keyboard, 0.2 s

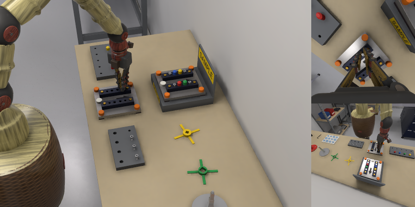R -146 1236 1400, 1 100 1, 89 0 -46, 10. Base. Camera 1298, 0 69 72, 100 0 0

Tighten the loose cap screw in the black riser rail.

> z10
